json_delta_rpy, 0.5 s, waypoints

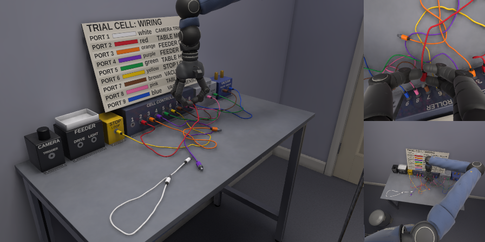R 678 -450 99, -2 -3 -100, 75 66 -3, 3, tips 0 -16 159, 15 6 161, -15 13 160. Camera 330 552 505, 33 -85 -41, -93 -36 0

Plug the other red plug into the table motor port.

{"arm": {"position": {"x": -39.0, "y": -151.9, "z": -24.9}, "rotation": {"roll": -7.9, "pitch": 9.2, "yaw": 26.2}, "grip": 0.00, "thumb": {"thumb_x": 0.0, "thumb_y": 17.4, "thumb_z": -11.4}, "index": {"index_x": 0.0, "index_y": -15.3, "index_z": -9.5}, "middle": {"middle_x": 0.0, "middle_y": -12.2, "middle_z": -7.5}}}
